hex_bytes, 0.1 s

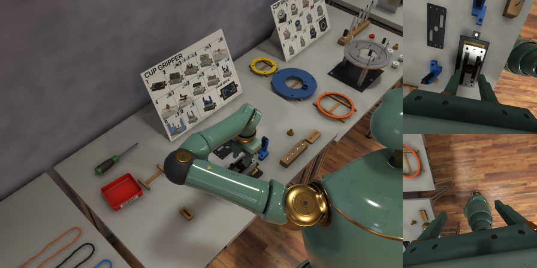R 756 952 880, 0 100 0, 82 0 -57, 110. L 136 1057 784, 0 100 0, 71 0 -70, 40. Base. Camera 1184, 0 76 65, 100 0 0

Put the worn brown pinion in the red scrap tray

8008008008008008000008027FC84F800800800C69800800800
